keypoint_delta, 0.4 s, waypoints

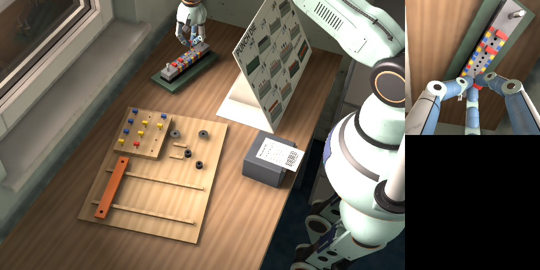R -21 1038 1308, 0 100 0, -76 1 64, 4, tips 0 -7 146, 11 6 146, -9 5 147. Base. Camera 1149, 1 75 66, 100 -1 0

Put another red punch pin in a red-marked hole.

R501506498497500503504500497t500502499i491498496m509499496
